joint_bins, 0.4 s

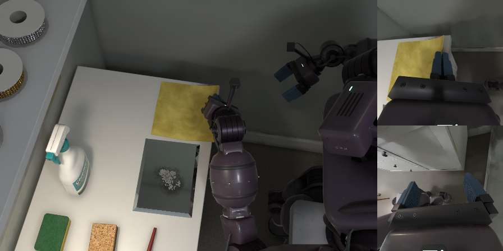R joints -36 25 33 144 -96 46 -26, 319 -388 793, 67 38 -64, 23 -92 -31, 94. L joints 62 1 -46 106 23 -66 150, 530 -264 839, 26 -80 -54, -90 0 -44, 2. Torso joints 107. Camera 544 427 1924, 4 -48 -88, -99 -15 3

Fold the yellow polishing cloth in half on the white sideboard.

128 128 128 128 128 128 128 255 127 127 127 130 126 126 129 0 128
